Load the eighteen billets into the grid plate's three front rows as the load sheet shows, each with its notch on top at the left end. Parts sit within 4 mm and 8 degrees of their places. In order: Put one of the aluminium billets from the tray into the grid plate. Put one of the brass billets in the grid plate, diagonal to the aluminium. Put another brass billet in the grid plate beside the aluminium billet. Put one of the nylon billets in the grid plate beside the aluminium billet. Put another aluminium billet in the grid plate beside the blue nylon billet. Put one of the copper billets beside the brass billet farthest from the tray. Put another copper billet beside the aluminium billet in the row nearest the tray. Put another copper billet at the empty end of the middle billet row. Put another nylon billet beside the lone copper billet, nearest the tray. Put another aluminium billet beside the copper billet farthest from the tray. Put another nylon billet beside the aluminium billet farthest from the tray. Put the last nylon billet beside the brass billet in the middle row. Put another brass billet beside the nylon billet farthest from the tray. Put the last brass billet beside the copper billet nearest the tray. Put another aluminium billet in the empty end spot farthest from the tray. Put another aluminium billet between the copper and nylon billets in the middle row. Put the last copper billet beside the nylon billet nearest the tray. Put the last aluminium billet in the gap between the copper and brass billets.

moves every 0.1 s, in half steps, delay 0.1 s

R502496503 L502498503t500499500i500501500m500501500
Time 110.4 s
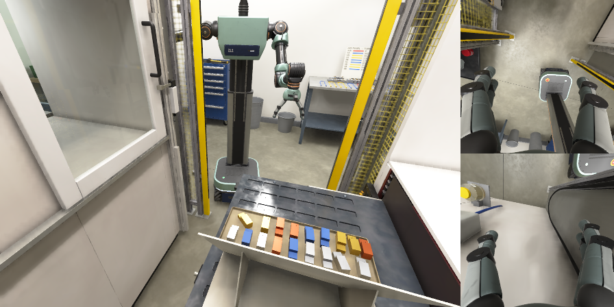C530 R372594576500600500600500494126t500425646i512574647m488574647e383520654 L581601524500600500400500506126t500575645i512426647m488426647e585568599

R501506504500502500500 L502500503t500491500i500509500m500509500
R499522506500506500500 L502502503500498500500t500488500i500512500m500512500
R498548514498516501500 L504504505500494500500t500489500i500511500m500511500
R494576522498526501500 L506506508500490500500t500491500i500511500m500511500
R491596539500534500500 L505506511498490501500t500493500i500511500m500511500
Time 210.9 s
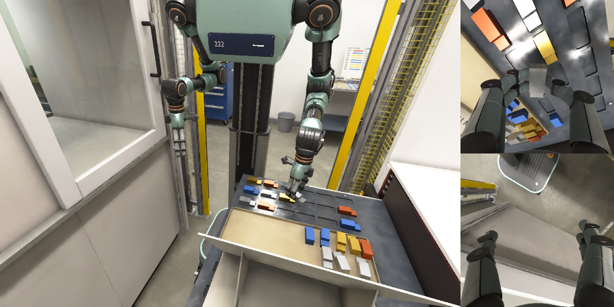C530 R449607448500600500521500402126t500425646i512574647m488574647e482550520 L565635413500600500563500578020t500519645i512482647m488482646e593549483

L502498600500442500500
L501508576501454502500
L501522549501470502500
L501532524502484499500
L500536507
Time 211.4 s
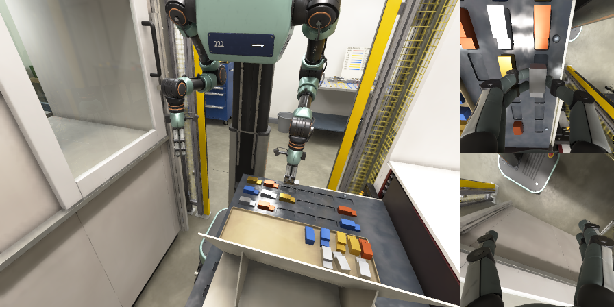C530 R449607448500600500521500402126t500425646i512574647m488574647e482550520 L565639432500600500530500595020t500519645i512482647m488482646e588540496

L500530500
L500518500
L498510501
hold
L500500500
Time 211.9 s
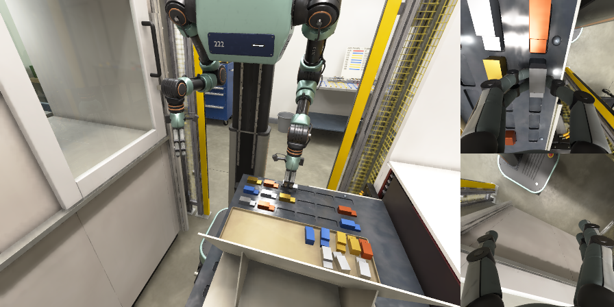C530 R449607448500600500521500402126t500425646i512574647m488574647e482550520 L565644432500600500530500595020t500519645i512482647m488482646e587542494

hold
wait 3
L499498498
L498500497
hold
hold
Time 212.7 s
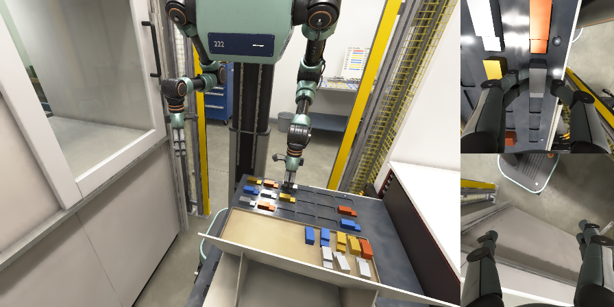C530 R449607448500600500521500402126t500425646i512574647m488574647e482550520 L565644432500600500530500595020t500519645i512482647m488482646e587542494

hold
L496502501
L494506502498502501500
L496510501
L497510500
L499510498
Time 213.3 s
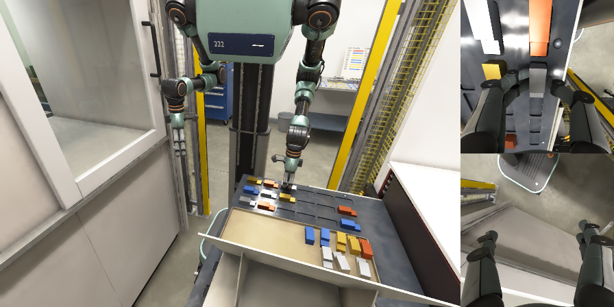C530 R449607448500600500521500402126t500425646i512574647m488574647e482550520 L564646432500600499531501595020t500519645i512482647m488482646e586543494

L500510500
hold
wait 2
L500502500t500491497i500507498m500507498
L500502500502500499500t500501500i500501500m500501500
Lt500502500i500498500m500498500
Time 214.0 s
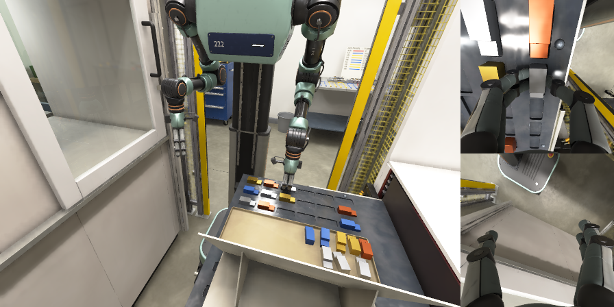C530 R449607448500600500521500402126t500425646i512574647m488574647e482550520 L564648432500600499531501595021t500519645i512482647m488482646e586544493

L500498500t500502500i500497500m500497500
L501482502t500503500i500496500m500496500
L500466500
L500458500i500497500m500497500
L500456497500498500500t500501500
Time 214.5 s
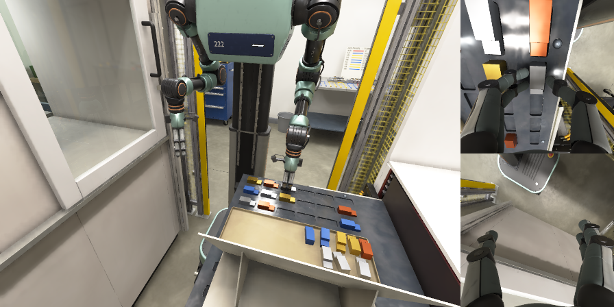C530 R449607448500600500521500402126t500425646i512574647m488574647e482550520 L564643432500600500531500595029t500524645i512478647m488478647e586541495

L501464487500490500500t500501500
L502478469500478500500
L502490439500458500500
L505498412500440500500
L506500394500426500500
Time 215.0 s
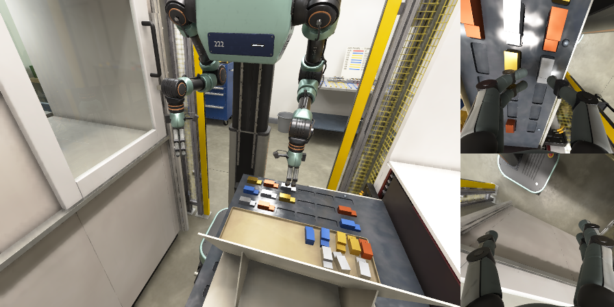C530 R449607448500600500521500402126t500425646i512574647m488574647e482550520 L565636422500600500507500600031t500525645i512476647m488476647e591546487

L506500386500420500500
L507500384500418500500
L507498384500416500500
L507498384500414500500
L507498391500418500500
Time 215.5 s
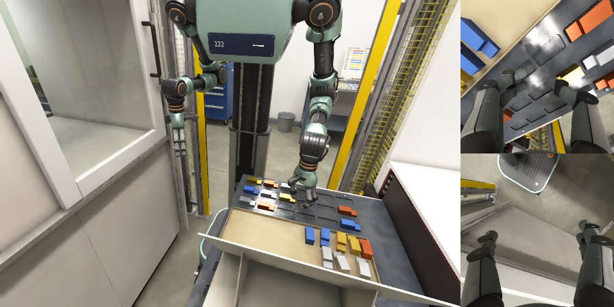C530 R449607448500600500521500402126t500425646i512574647m488574647e482550520 L567637391500600500436500577032t500525645i512476647m488476647e595558459

L507498401500426500500
L503498413500436500500
L502502439497454500500
L502506466497474500500
L502508486500488500500
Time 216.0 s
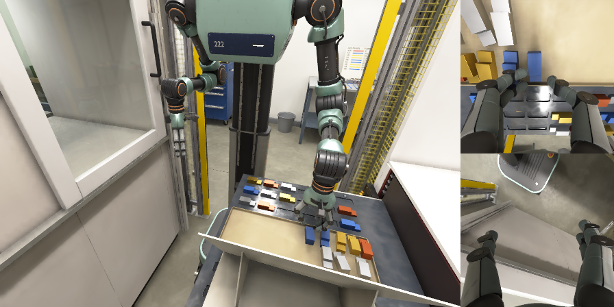C530 R449607448500600500521500402126t500425646i512574647m488574647e482550520 L568638367500600500404500528032t500525645i512476647m488476647e593561441

L500508497
L498506501
L498504501
hold
hold
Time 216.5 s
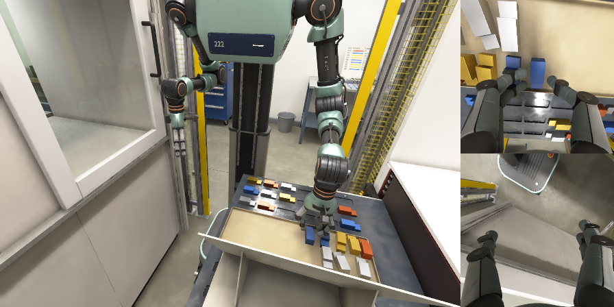C530 R449607448500600500521500402126t500425646i512574647m488574647e482550520 L568639367500600500404500526032t500525645i512476647m488476647e592561440

hold
L500498503
hold
L501498504
hold
L500498503
hold
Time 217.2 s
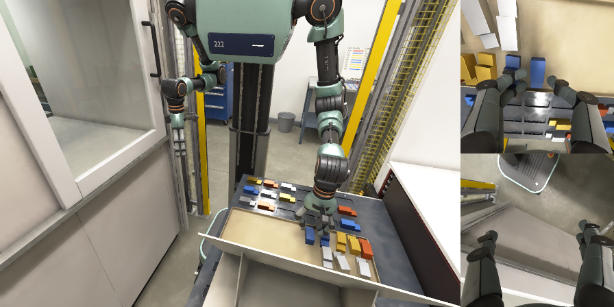C530 R449607448500600500521500402126t500425646i512574647m488574647e482550520 L568639367500600500404500526032t500525645i512476647m488476647e592561440

hold
L499512498
L495526496
L493524498
L493516500497500500500
L497508502
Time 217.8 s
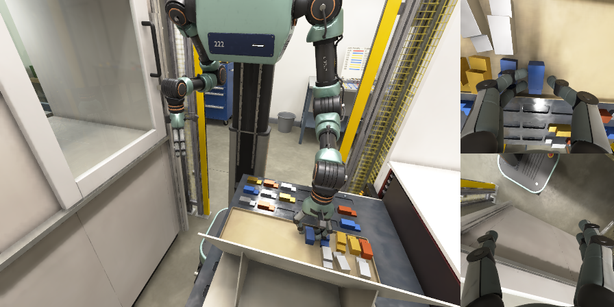C530 R449607448500600500521500402126t500425646i512574647m488574647e482550520 L567644367500600500404500526032t500525645i512476647m488476647e589562439

hold
hold
Lt500495500i500505500m500505500
hold
Lt500495500i500505500m500505500
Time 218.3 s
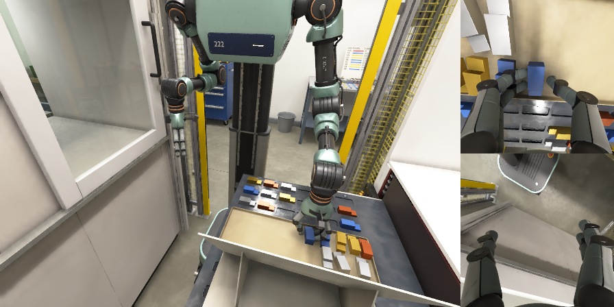C530 R449607448500600500521500402126t500425646i512574647m488574647e482550520 L567645367500600499404500526025t500522645i512479647m488479647e589562439

Lt500495500i500505500m500505500
Lt500491497i500507498m500507498
Lt500482493i500514495m500513495
L498492501t500478490i500517493m500517493
L498478501t500481491i500515494m500515494
L500464500t500481492i500516495
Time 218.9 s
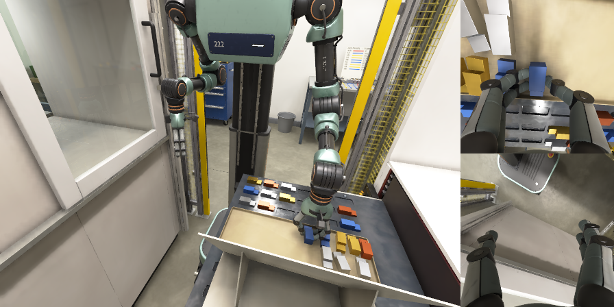C530 R449607448500600500521500402126t500425646i512574647m488574647e482550520 L567644367500600500404500526020t500519645i512482647m488482646e590562440

L501458502i500515495
L501462509502506499500t500482493m500515495
L505476521502514499500
L511486542500530500500t500483493m500514495
L518494569500552500500
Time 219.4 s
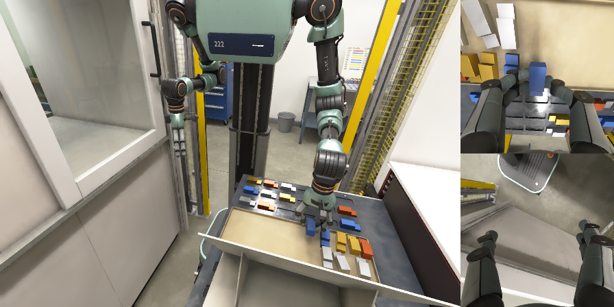C530 R449607448500600500521500402126t500425646i512574647m488574647e482550520 L568635370500600500406501534020t500519645i512482647m488482646e595560445

L525498591500568500500
L526498603501578502500i500514495
L529498608501582502500
L528500606500580500500t500484493
L527500604500582500500
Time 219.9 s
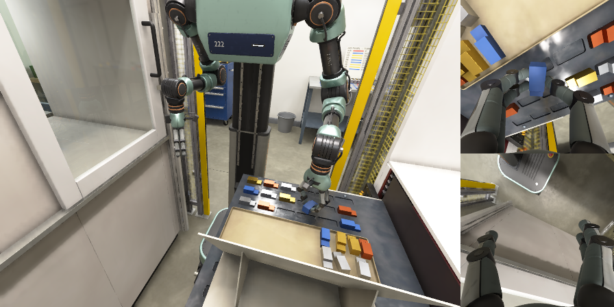C530 R449607448500600500521500402126t500425646i512574647m488574647e482550520 L575635396500600500448500586020t500519645i512482647m488482646e608550466

L528500606500584500500
L527498602500578500500
L525498591502570499500
L518508571502556499500
L510522545500536500500
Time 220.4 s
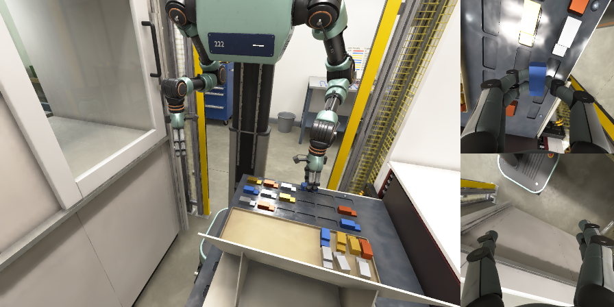C530 R449607448500600500521500402126t500425646i512574647m488574647e482550520 L582635422500600500518500598020t500519645i512482647m488482646e615535483

L504530522500518500500
L500532507
L500528500
L499518498
L500510500
